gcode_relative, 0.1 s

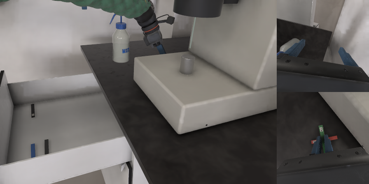R 1096 58 896, 44 -22 -87, -43 -90 0, 12. L 819 356 1061, 0 0 -100, 0 100 0, 110. Camera 653 -688 1234, 35 78 -52, 92 -38 5

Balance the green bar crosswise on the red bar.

T1 G91 G1 X0.0 Y0.3 Z-2.7 A0.0 B0.0 C0.0 S0.0
